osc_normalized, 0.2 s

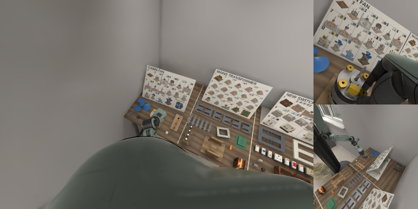R 523 -163 103, 15 -3 -99, 61 -78 12, 5, tips 21 38 148, 21 73 150, 9 52 79, -14 50 71. Base. Head -17 57. Camera 95 -21 1001, 52 -16 -84, -30 -95 0

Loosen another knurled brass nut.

[-0.001, -0.003, 0.002, 0.005, -0.004, 0.255, 1.00, 0.003, 0.036, -0.022, 0.010, -0.042, -0.024, 0.000, 0.007, -0.006, 0.000, 0.005, -0.012, 0.000, 0.000, 0.000, 0.000, 0.000]
